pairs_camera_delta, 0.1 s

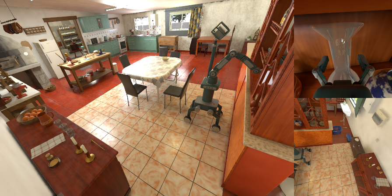R 1571 -295 1466, 76 30 -58, -64 48 -60, 70. Base. Camera 1000, -10 -82 -56

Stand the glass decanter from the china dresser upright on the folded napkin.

position x=+0 y=-1 z=+0 grip=-40 | base forward=+0 left=+0 turn_left=+0.0
